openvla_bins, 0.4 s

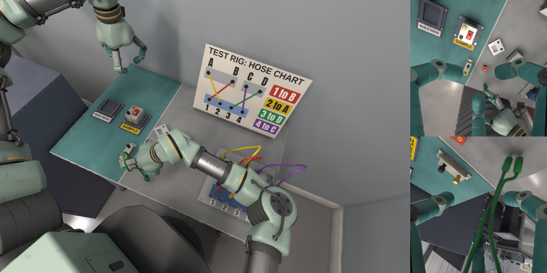R -233 90 645, -65 27 71, -12 88 -45, 72, tips 0 -44 146, 39 22 147, -39 22 146. L -249 -227 592, -9 46 88, 85 -43 31, 44, tips 0 31 133, 26 -15 133, -26 -15 133. Base. Camera 765, 9 -47 -88

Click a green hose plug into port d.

154 130 150 126 138 123 104 128 130 128 125 126 127 131 127 127 128 128 128 128 128 128 80 128 128 128 128 128 128 128 128 128 128 128 128
